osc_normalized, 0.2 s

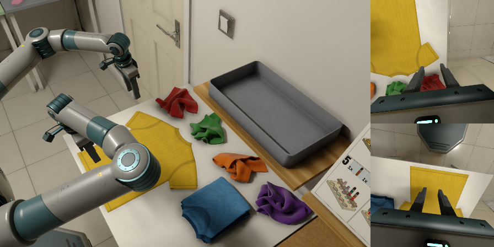R 425 -26 182, 18 -1 -98, 0 100 -1, 38. L 705 222 167, 13 2 -99, -7 100 1, 53. Base. Camera 310 -815 1115, 37 58 -73, 84 -54 0

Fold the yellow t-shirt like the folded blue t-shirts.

[-0.039, 0.290, -0.091, -0.003, 0.056, -0.006, 0.41, 0.018, 0.035, -0.106, -0.006, 0.048, -0.030, 0.22, 0.000, 0.000, 0.000]
